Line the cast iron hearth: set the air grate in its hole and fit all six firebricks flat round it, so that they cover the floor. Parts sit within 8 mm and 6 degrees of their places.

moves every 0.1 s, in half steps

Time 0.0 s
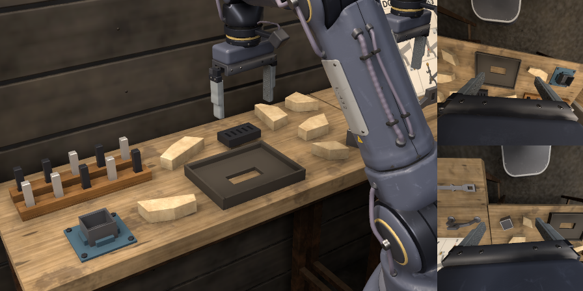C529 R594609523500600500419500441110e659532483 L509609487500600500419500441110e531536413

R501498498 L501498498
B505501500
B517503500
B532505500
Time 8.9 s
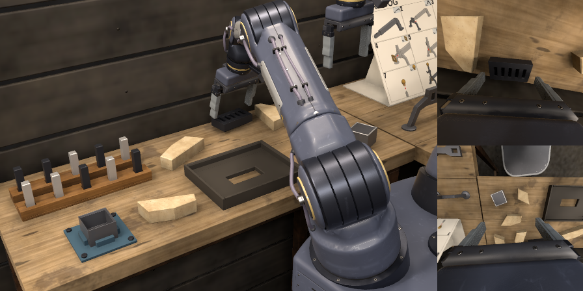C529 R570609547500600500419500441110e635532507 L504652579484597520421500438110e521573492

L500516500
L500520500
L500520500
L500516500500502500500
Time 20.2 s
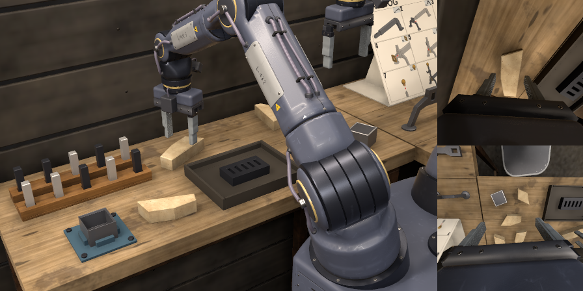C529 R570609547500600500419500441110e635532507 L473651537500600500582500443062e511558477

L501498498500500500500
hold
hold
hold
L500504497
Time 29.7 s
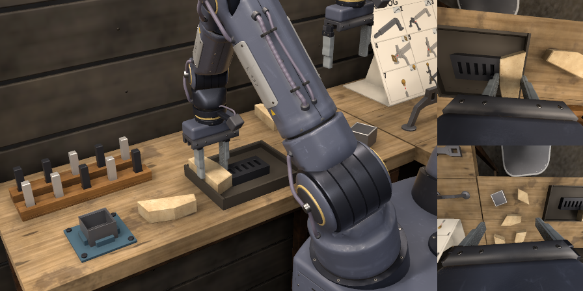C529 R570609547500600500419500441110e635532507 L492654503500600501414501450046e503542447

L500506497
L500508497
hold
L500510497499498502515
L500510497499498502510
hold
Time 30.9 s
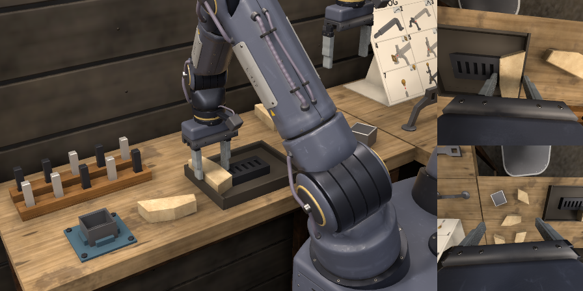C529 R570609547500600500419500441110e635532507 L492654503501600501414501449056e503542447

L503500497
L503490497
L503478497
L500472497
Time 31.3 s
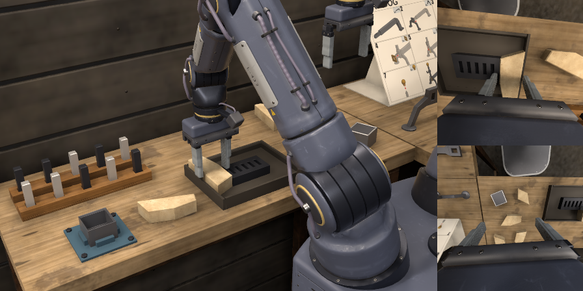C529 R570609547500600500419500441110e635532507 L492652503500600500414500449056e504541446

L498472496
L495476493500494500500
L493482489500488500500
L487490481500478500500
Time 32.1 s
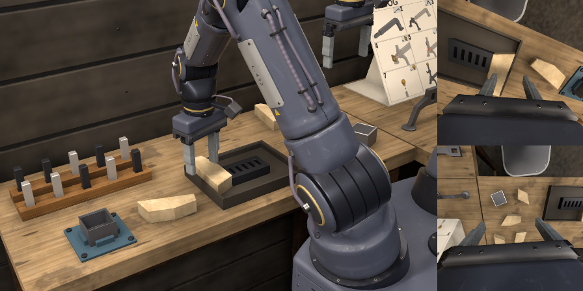C529 R570609547500600500419500441110e635532507 L486647496500600500432500426056e506538440

L476500469500462500500
L476500469500462500500
L478498470500464500500
L476498469500462500500
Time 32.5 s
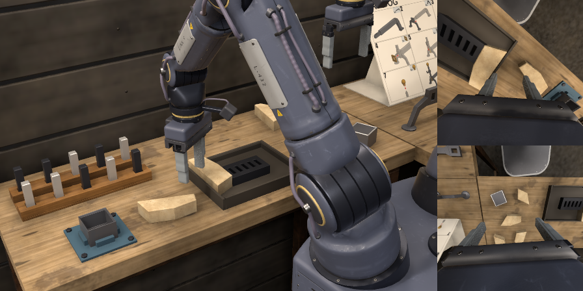C529 R570609547500600500419500441110e635532507 L481647490500600500456500410056e506537436

L478498470500464500500
L475500471500464500500
L475500471500464500500
L475502471499462502500
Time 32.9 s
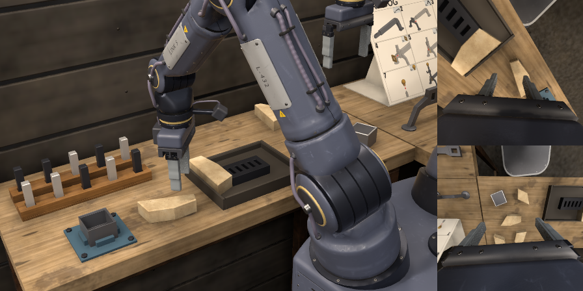C529 R570609547500600500419500441110e635532507 L475647484500600500483500401056e506536434

L478506470499462502500
L479510472500464500500
L481512473500468500500
L484512479500476500500
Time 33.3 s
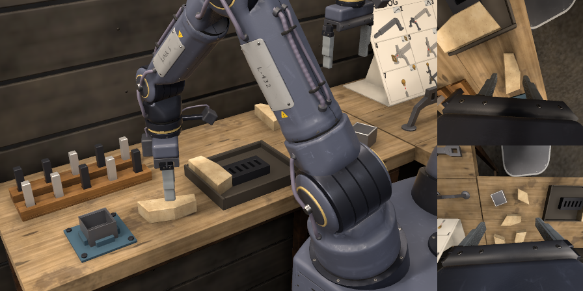C529 R570609547500600500419500441110e635532507 L470649478500600500510500401056e505537433

L488510487500482500500
L492506493500490500500
L497504497
L500502500
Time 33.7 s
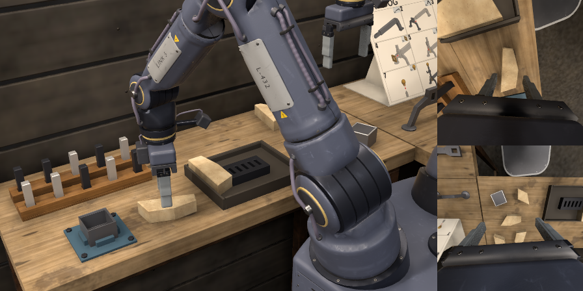C529 R570609547500600500419500441110e635532507 L468651476500600500519500402056e504537434

hold
hold
hold
L501502498
L501506498
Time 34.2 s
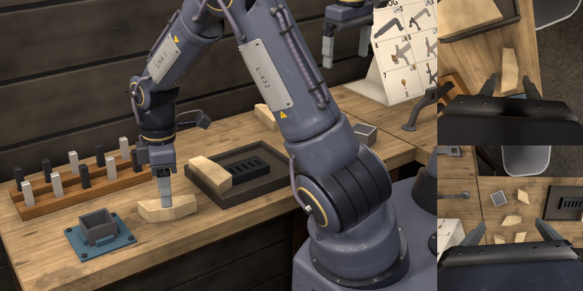C529 R570609547500600500419500441110e635532507 L468652476500600500519500402056e504537435

L500512500500498500500
L500516500
L500518500
L501518498
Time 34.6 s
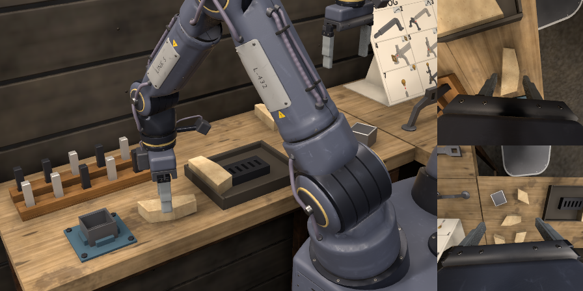C529 R570609547500600500419500441110e635532507 L468655476500600500520500402056e503539437

L501514498
L503510500
hold
hold
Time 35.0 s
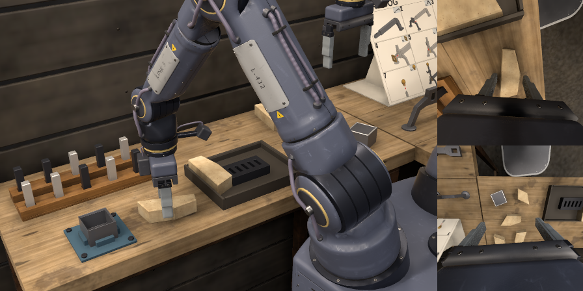C529 R570609547500600500419500441110e635532507 L468658477500600500520500402056e502540438

L501498498502500501472
hold
hold
hold
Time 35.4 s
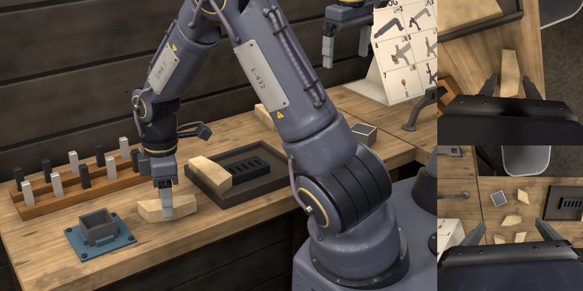C529 R570609547500600500419500441110e635532507 L468658476500600500520500402056e502539438

hold
hold
hold
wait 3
L500492500
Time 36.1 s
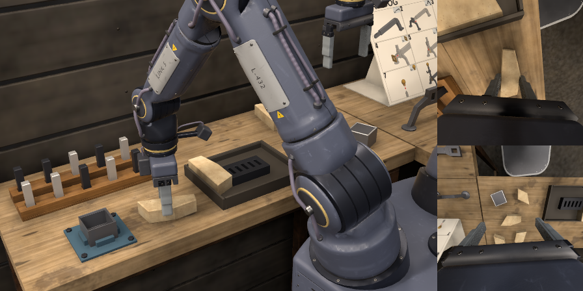C529 R570609547500600500419500441110e635532507 L468658476500600500520500402040e502539438

L500482500
L500468500
L501460498
L500454497500502500500
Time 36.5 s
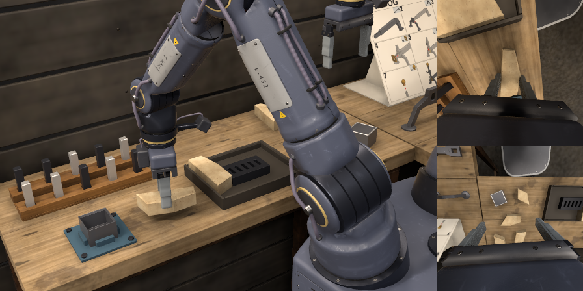C529 R570609547500600500419500441110e635532507 L468652477500600500520500402040e504537435

L500452497500504500500
L504456498500508500500
L507462501500512500500
L510472503500518500500
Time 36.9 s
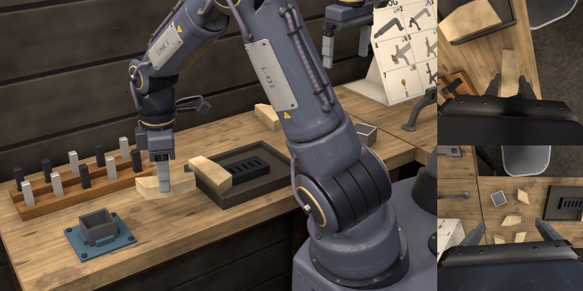C529 R570609547500600500419500441110e635532507 L468643476500600500514500401040e507535429

L512482505500522500500
L515492505500526500500
L517498504500530500500
L519500506500532500500
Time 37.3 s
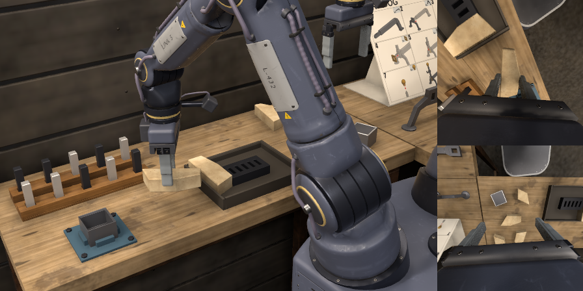C529 R570609547500600500419500441110e635532507 L471641478500600500494500400040e508534428

L519498508500534500500
L521498510500536500500
L522498508500538500500
L520498507500538500500
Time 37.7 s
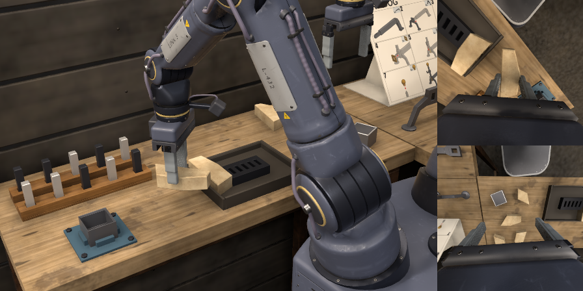C529 R570609547500600500419500441110e635532507 L476642480500600500467500406040e508534427

L520496507500538500500
L520498507500536500500
L520498507500536500500
L519498506500538500500
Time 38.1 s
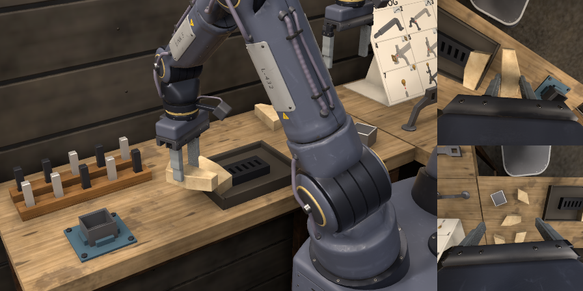C529 R570609547500600500419500441110e635532507 L480642482500600500441500419040e508534427

L518496507500536500500
L519496506500536500500
L522496505500538500500
L522496505500538500500
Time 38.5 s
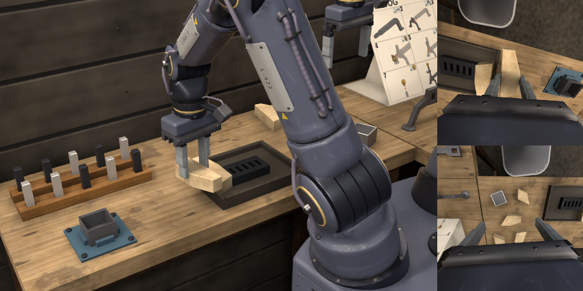C529 R570609547500600500419500441110e635532507 L484641483500600500421500439040e508534427

L520496507500538500500
L519498508498536499500
L520498507498536499500
L520498507500536500500
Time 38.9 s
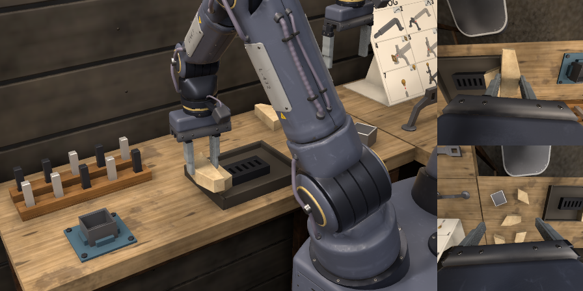C529 R570609547500600500419500441110e635532507 L488641485500600499407500463040e508534427

L520496507502538501500
L520498507500538500500
L520498507500536500500
L520498507500536500500
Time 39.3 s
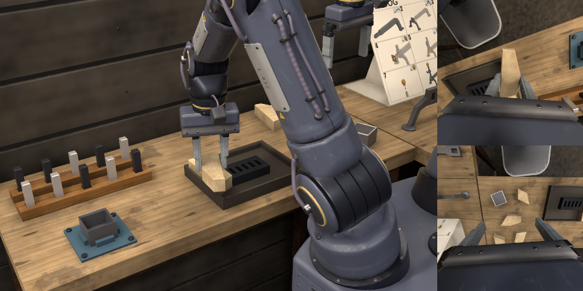C529 R570609547500600500419500441110e635532507 L492641487499600499400499491040e508535428

L520498507501538498500
L520498507498538499500
L519496508500536500500
L519496508500538500500
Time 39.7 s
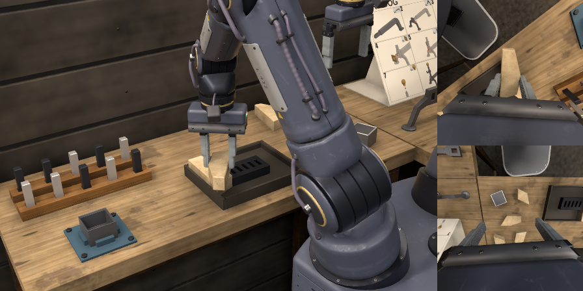C529 R570609547500600500419500441110e635532507 L496641489500600499402500520040e508535428

L519496506500538500500
L519496506500536500500
L520496507501536498500
L520498507500536500500
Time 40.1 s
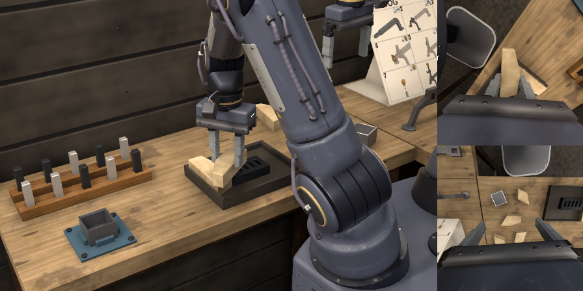C529 R570609547500600500419500441110e635532507 L500641491500600499412500547040e507535429

L520500507500538500500
L520498507500538500500
L519498506500536500500
L516500506500532500500
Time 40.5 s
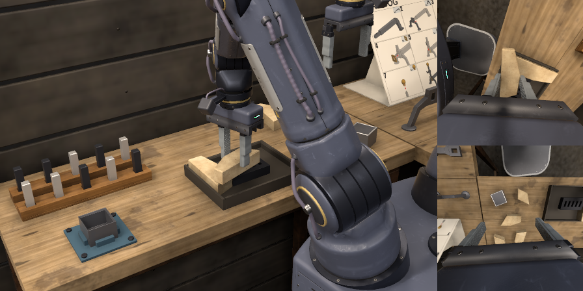C529 R570609547500600500419500441110e635532507 L504641492500600499429500570040e507535430

L515500505500528500500
L513502503500524500500
L512504505500520500500
L507504504501516498500
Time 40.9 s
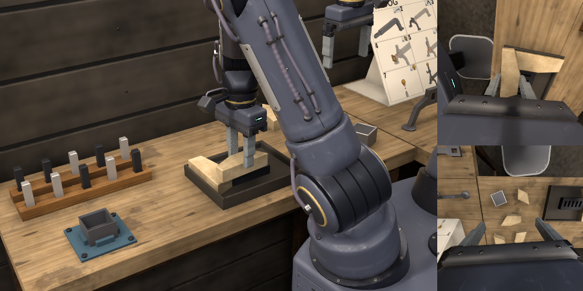C529 R570609547500600500419500441110e635532507 L507643494500600499443501582040e506536432

L504506501501512498500
L504508498500506500500
L504508498499504502500
L503508497
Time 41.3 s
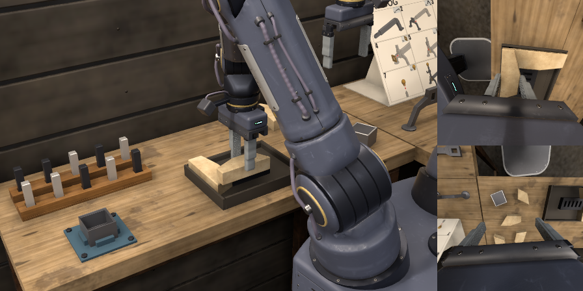C529 R570609547500600500419500441110e635532507 L508645494500600499449501586040e505537434

L501506498
L501504498
hold
hold
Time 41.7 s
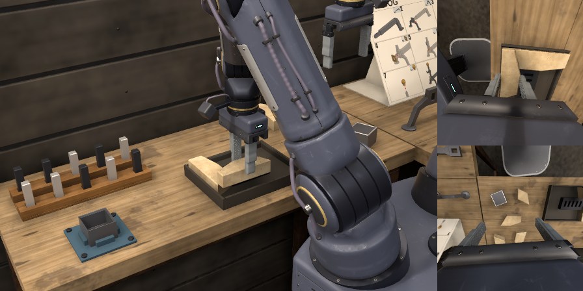C529 R570609547500600500419500441110e635532507 L508646494500600499449501586040e505537435

L501498498
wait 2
L501498498
L501502498501498498500
L500506500
L500508500
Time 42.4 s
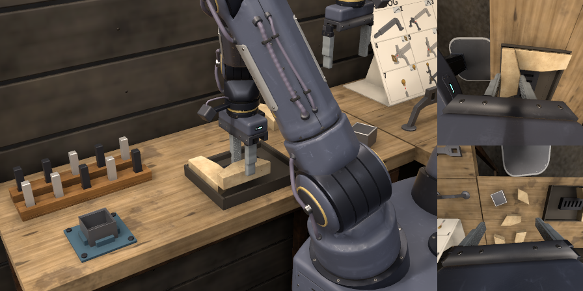C529 R570609547500600500419500441110e635532507 L508647494500600500448501585040e505537435

L503508500
L504510498
L501512498
L500512500
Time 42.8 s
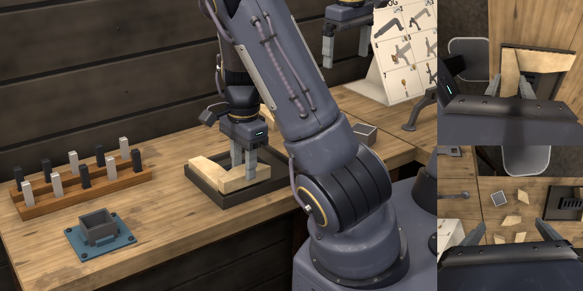C529 R570609547500600500419500441110e635532507 L508650494500600500448501585040e504538437

L500512500
L501512498
L501512498
L501510498
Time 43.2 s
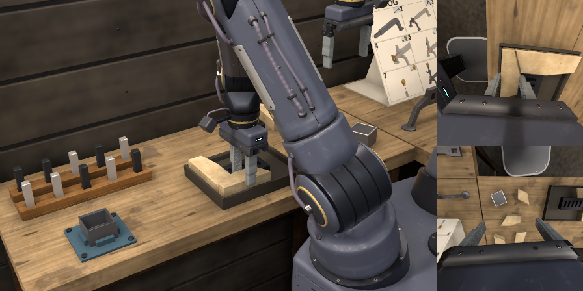C529 R570609547500600500419500441110e635532507 L508654495500600500448501585040e503539440

L501506498
hold
hold
L501502498
L500504497
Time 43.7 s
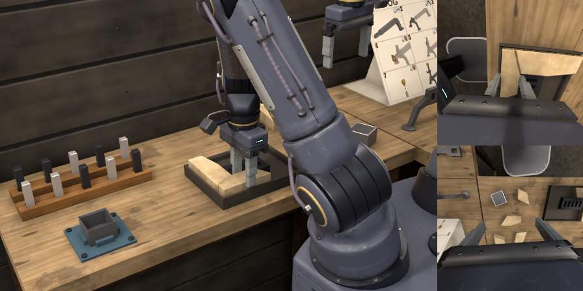C529 R570609547500600500419500441110e635532507 L508654494500600500448500585040e503539440

hold
L500504497498500499514
L500504497498500499511
hold
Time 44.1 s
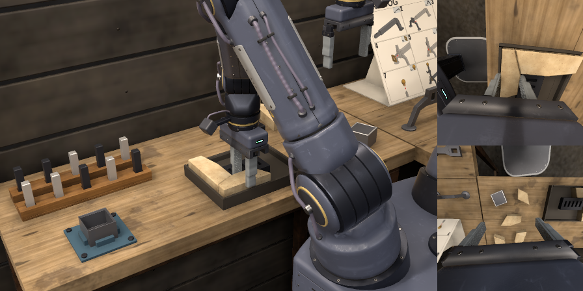C529 R570609547500600500419500441110e635532507 L508654494500600500448500586044e503539440

hold
hold
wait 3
R499500502 L500500497
R498504506 L500494497
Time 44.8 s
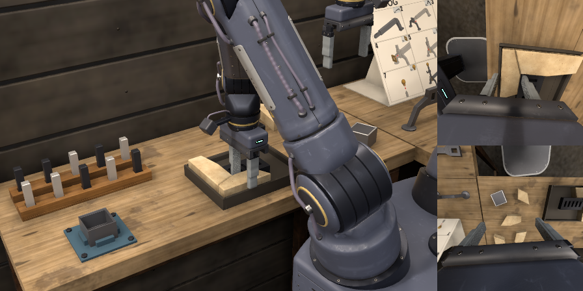C529 R570609547500600500419500441110e635533507 L508654494500600500448500586051e503539440

R498508511 L500486497
R496512517 L503478497
R493518526 L503476497
R491524532500500500494 L501476498
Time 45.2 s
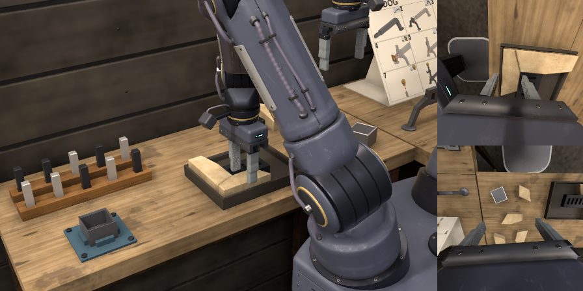C529 R569612551500600500420500441110e632533510 L508651494500600500448501585051e504538437

R489530538 L503478500500496500500
R486534544500500500488 L506484502500492500500
R485536548 L509490505500488500500
R485538548502500501480 L512496508500486500500
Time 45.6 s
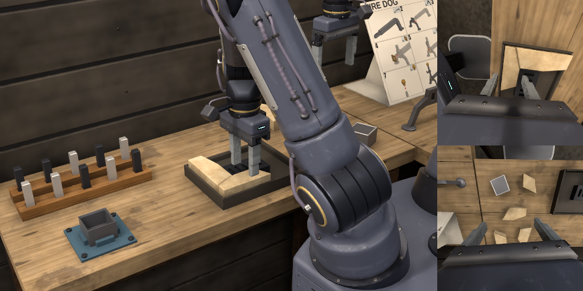C529 R566619561501600499420500441098e625536517 L509647495501600500443501582051e505537436

R487536546 L516498509500482500500
R488534545502500501493 L518500510500476500500
R488534548 L521500513500470500500
R488536551500500500494 L522500514500468500500
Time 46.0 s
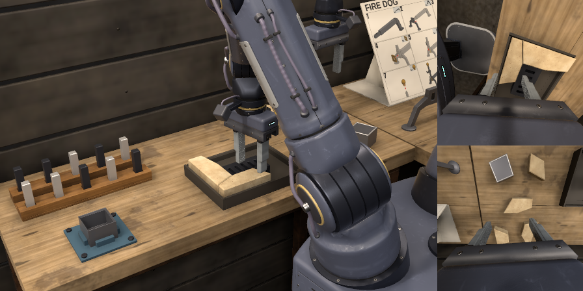C529 R563628572500600499420500441083e619540525 L513647497501600500430501571051e507537439

R488534548 L524498515500466500500
R487536546502500501496 L528498516500462500504
R487536546 L528498516500462500500
R488536548 L527498515500462500500
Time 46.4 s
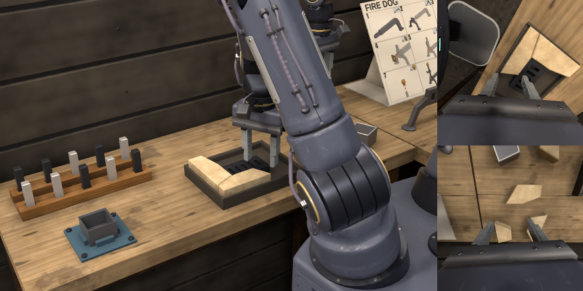C529 R560636582500600499420499441073e613547533 L519647501501600499413501549051e510537443

R487536549501500498500 L527498515500464500500
R487534546 L527500515500464500500
R486534544 L525500516500464500500
R486534544502500501503 L527500518500462500500
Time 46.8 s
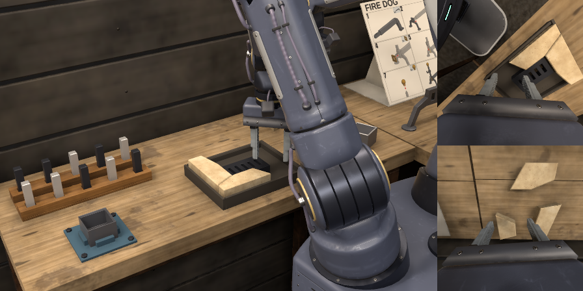C529 R557644593501600499420500441073e606555540 L524647505501600499403501523055e514537447

R486530541 L525498516500462500500
R488526535 L527498515500464500500
R491520526 L527496515502464501500
R494514519500498500496 L527496515502464501504
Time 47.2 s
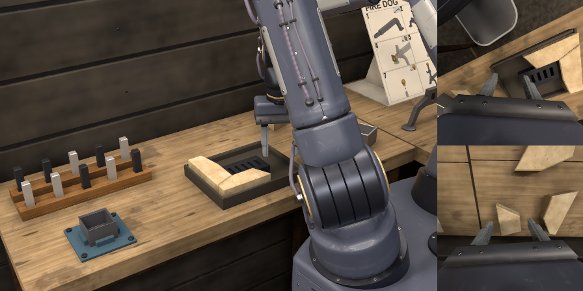C529 R554650601500600500420500441076e602563546 L530647509500600500400500495055e519537451

R495510512 L528498516500462500500
R496504505 L527500515500462500500
R499500502 L528500516500462500500
R500498500 L527500518500464500504
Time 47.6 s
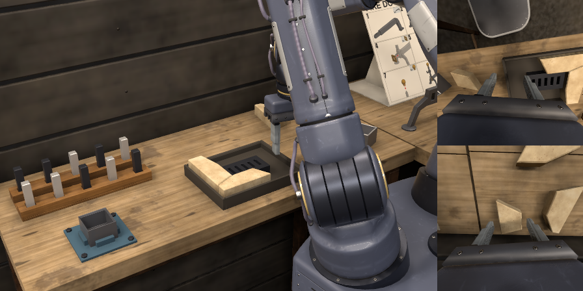C529 R553652604500600499420500440072e601566547 L536647513500600499406500466059e524537455

L527500518500464500500
L524500515500462500497
L524498515501462498500
L524498515501464498507
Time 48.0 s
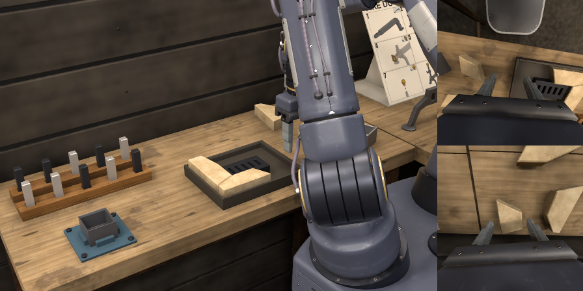C529 R553652604500600499420500440072e601566547 L542647517500600499419500441060e530538459

R500498497 L525500516502464501500
L528500516502464501500
L527500515500462500500
L525500514500462500500
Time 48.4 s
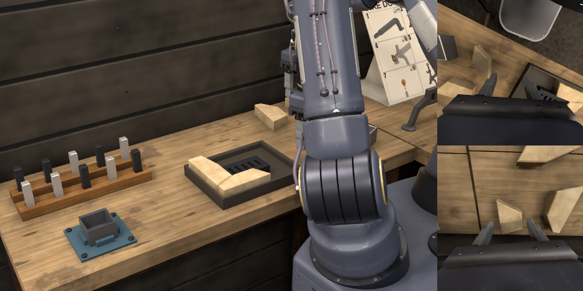C529 R553652604500600499420500440072e601566547 L547647521500600500439500421057e536538462

L527500515500462500500
L528496516500464500500
L527498515500464500500
L525498516501462498500
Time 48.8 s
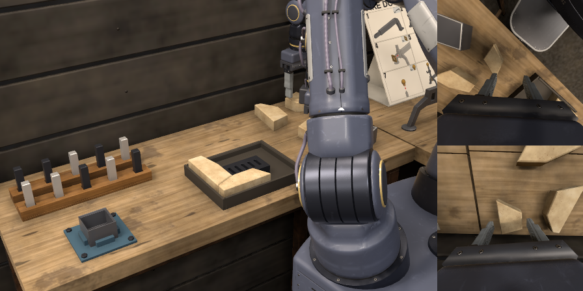C529 R553652604500600499420500440072e601566547 L553647525500600499464499407057e543540464

L525500516500462500500
L524500515502464501500
L522502514502468501500
L524504512501470498500
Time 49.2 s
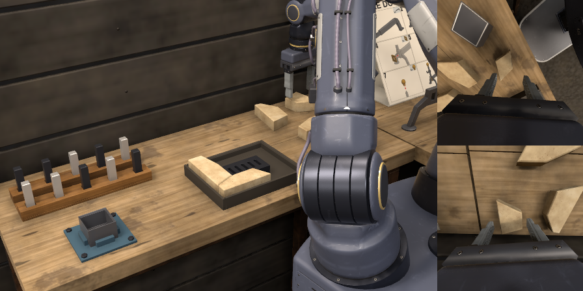C529 R553652604500600499420500440072e601566547 L559647529500600500491500400057e549542467

L519506511500472500500
L516508509500478500500
L513510506500482500500
L509508502501486498500
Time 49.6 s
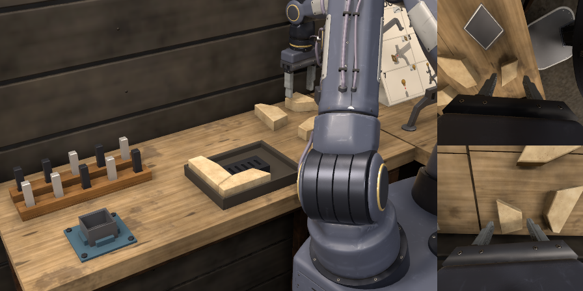C529 R553652604500600499420500440072e601566547 L563649531500600499509499400057e554544469

L507508501503492500500
L503506500502496501500
L501504498500498500500
L500502497
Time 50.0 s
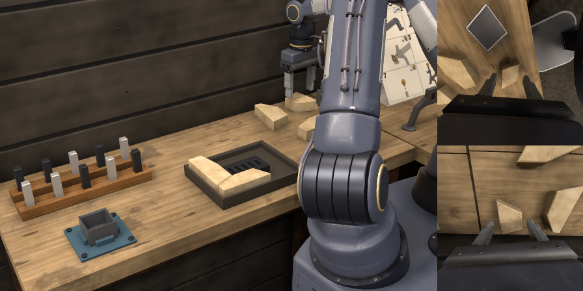C529 R553652604500600499420500440072e601566547 L564651532500600500513500401057e555545470

L500502497
hold
hold
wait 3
R500496494 L497498497
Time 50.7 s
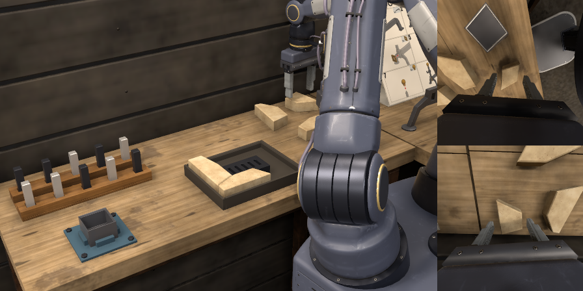C529 R553652604500600499420500440072e601566547 L564652532500600500513500401057e555545470

hold
hold
hold
L500502497
